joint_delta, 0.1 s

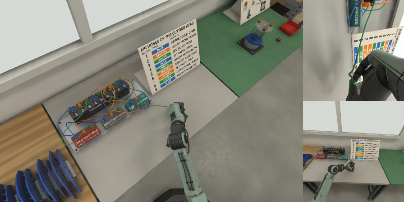R joints 10 6 110 -36 -59 -28, 619 -240 51, 8 -81 -58, 100 4 8, 1, tips 22 41 128, 25 68 131, 8 54 76, -13 52 67. Torso joints 614. Base. Camera 384 187 948, 36 -30 -88, -52 -85 7

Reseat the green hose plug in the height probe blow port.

R470531457396433600499t502508497i502490495m500499501r500500500 B500500500
